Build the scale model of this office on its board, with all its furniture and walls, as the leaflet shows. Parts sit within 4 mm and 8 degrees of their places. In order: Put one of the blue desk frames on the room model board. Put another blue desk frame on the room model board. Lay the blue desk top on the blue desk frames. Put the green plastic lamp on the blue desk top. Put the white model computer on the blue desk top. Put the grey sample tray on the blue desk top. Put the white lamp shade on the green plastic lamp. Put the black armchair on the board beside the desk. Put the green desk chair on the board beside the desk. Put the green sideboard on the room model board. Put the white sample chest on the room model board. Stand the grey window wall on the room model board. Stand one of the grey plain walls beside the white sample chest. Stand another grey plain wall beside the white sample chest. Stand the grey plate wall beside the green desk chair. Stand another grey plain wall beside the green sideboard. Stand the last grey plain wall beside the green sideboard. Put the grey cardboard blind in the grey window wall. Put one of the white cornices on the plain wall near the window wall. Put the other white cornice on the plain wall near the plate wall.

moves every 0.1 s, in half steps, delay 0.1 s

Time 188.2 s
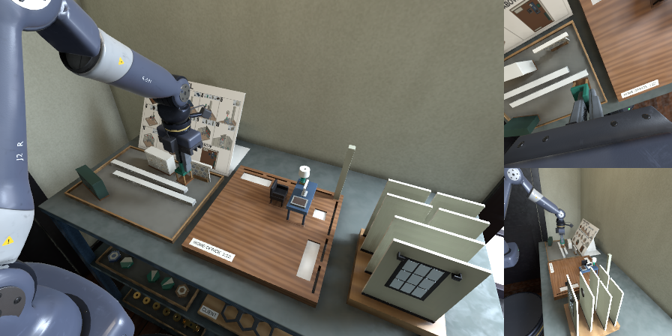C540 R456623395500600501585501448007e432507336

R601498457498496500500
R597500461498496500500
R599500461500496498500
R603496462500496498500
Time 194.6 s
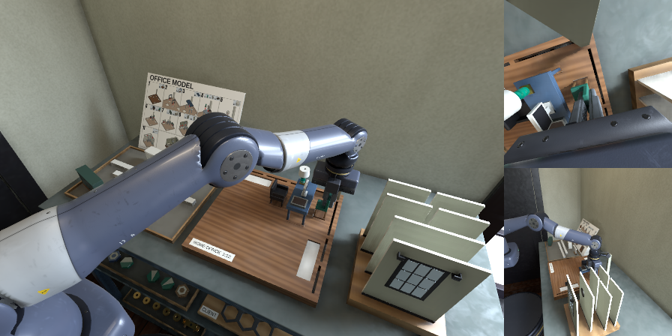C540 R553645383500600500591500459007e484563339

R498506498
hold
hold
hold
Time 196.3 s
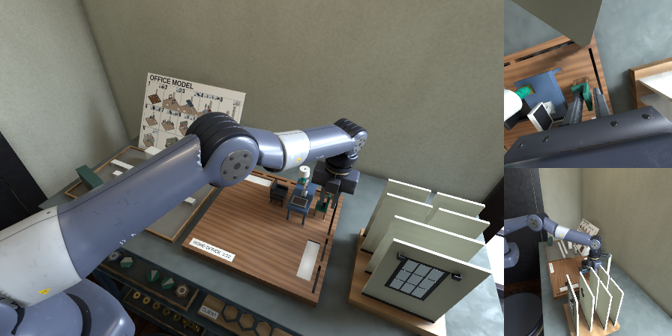C540 R552643383500600500591500459022e484561338

R490428495
R471418488
R447420484500498500500
R425440490500492500500
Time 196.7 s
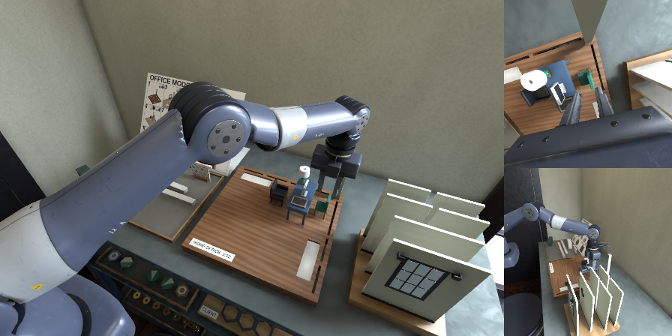C540 R546626381500600500592500460038e478544336

R408466499500486500500
R403488507500482500500
R401498511500480502500
R399502512500478502500
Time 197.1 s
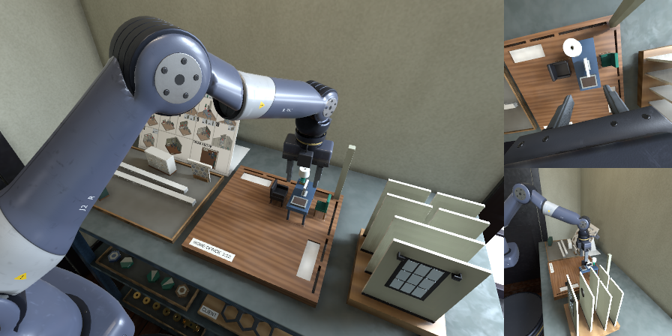C540 R525622383500600500596500472058e466526335

R399498512500478500500
R399498514500478500500
R396502516500478502500
R396504516500478502500
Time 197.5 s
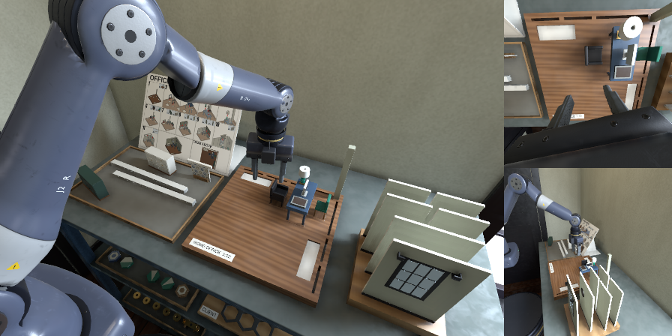C540 R503623387500600500599500489058e454517336

R396502516500478500500
R399500514500478500500
R397500514500478500500
R395502514500480502500
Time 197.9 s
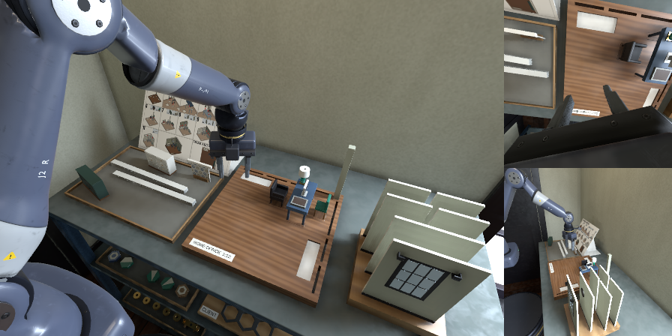C540 R480623391501600500600499506058e442511337

R395504514500480502500
R399502512500478500500
R401500511500478500500
R399498514500478502500
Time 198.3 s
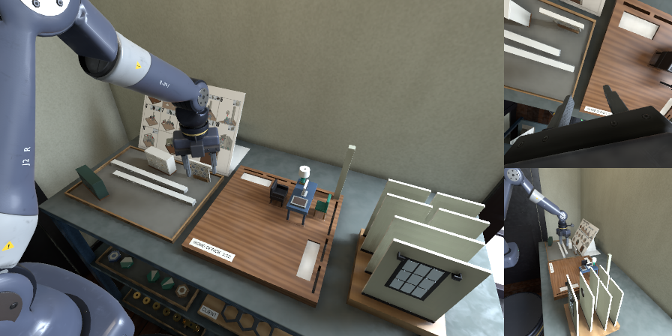C540 R457624394501600500598499522058e431508338

R398500518500478502500
R398500520500478502500
R396498520502478502500
R396500516502478500500
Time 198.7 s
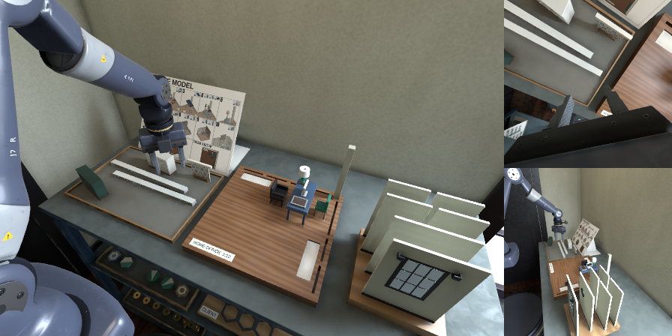C540 R434624399500600500592500538058e421507340

R399504510500480500500
R399506510500478502500
R401506513500478502500
R401506515500478502500
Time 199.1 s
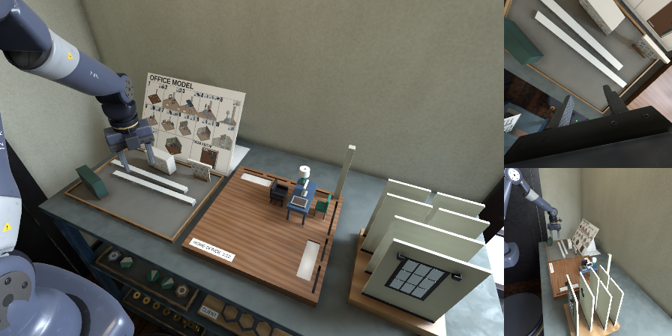C540 R412625402500600500585500553058e411507342

R396504516500478502500
R396504516500478500500
R398506518502480500500
R402522517502482502500
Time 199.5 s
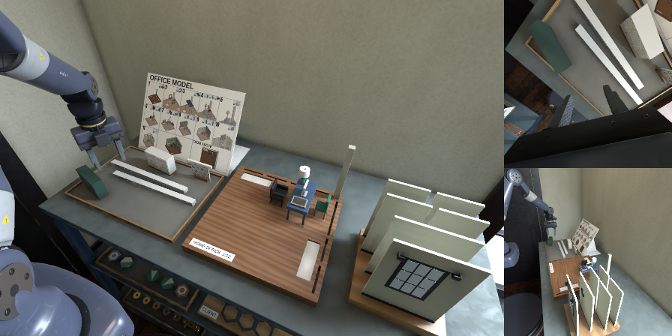C540 R389627407501600500575499566058e400511346

R406538517500482502500
R422546520500486502500
R438546519500490502500
R457534515500492500500
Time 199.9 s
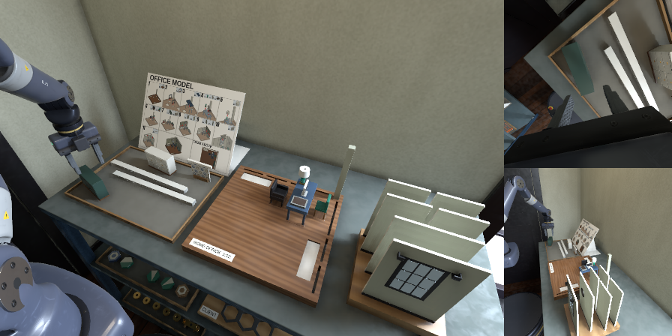C540 R371636411500600500567500574058e390520353

R471522508502494500500
R486510503
hold
hold
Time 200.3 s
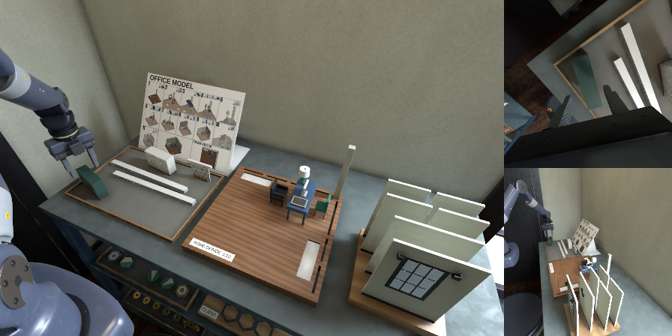C540 R367640413500600500565500576058e387523355

hold
hold
hold
R504498498
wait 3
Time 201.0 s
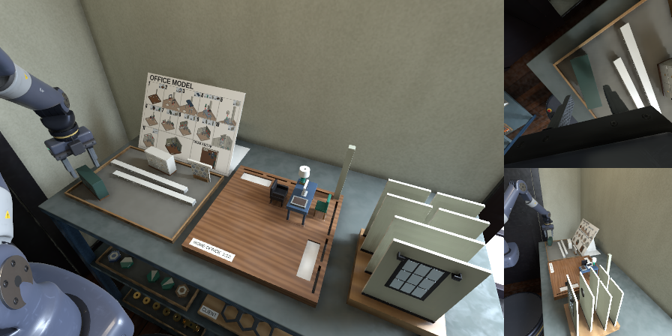C540 R367640413500600500565500576058e387522355

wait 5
R504512496500500500495
R506528496
R506538496500500500497
R506542498
R506538498
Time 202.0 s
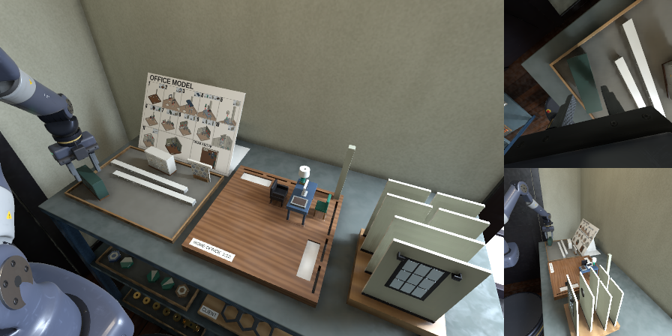C540 R368646413500600500565500576050e387527358

R504530498
R502514498
R502504498
hold
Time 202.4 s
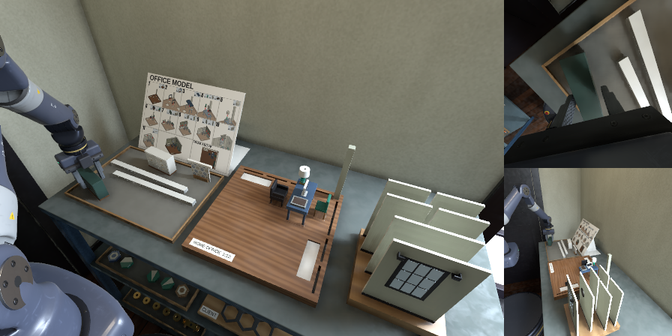C540 R369652413500600500565500576050e386529360

hold
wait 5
R502498498500500502493
hold
R500498498500500500500
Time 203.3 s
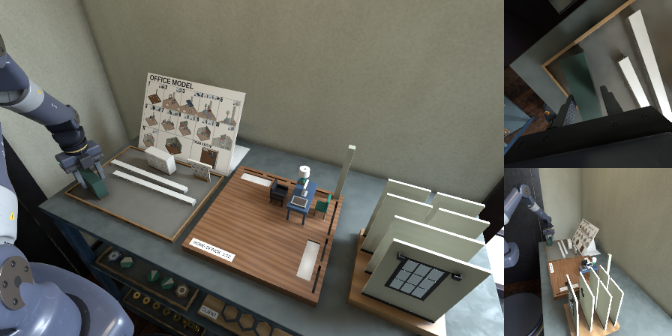C540 R369652413499600500565500576043e387529360

R500498498500500500493
hold
R502500498500500500493
hold
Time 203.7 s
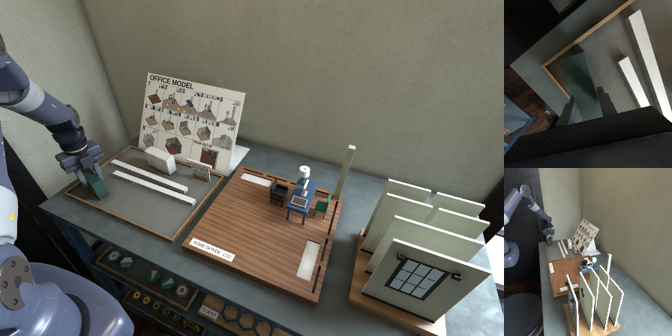C540 R369652413500600500565500576034e387529360

hold
hold
R500498498500500500493
R500498498500500500504
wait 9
R502482500
R504462500
R506442498
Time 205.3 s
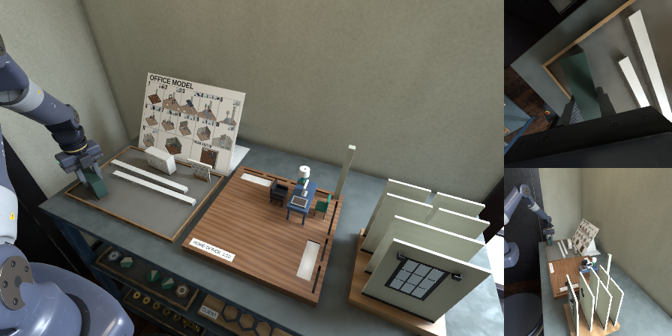C540 R369649413500600500565500576034e387527358

R512432497500502500500
R535436485500508500500
R562448473500514500500
R581472464500518500500
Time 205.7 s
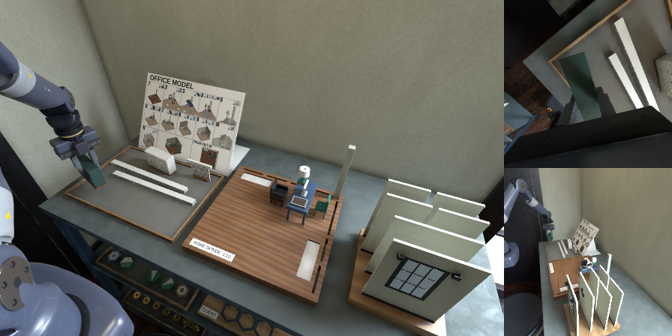C540 R374636411500600500568500573034e393517351

R591490461500522500500
R595498459500522500500
R597496459500522498500
R599496457500522498500
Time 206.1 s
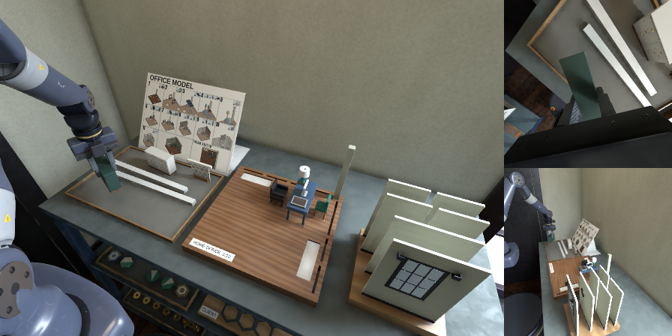C540 R397634401500600500581500559034e403511346

R600496453500522500500
R598494455500522500500
R597494461500522498500
R597498461498520498500
